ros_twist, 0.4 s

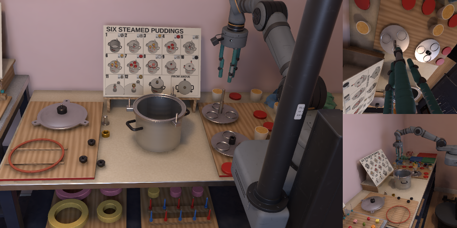R 700 62 215, -1 0 -100, -47 -88 0, 44. Base. Camera -600 474 864, 83 -12 -54, -10 -99 7

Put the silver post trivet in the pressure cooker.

twist: {linear: {x: 0.020, y: -0.004, z: -0.047}, angular: {x: 0.00, y: 0.00, z: -0.08}}
gripper: {position: 0.041}
cmd_vel: {linear: {x: 0.000, y: 0.000}, angular: {z: 0.000}}
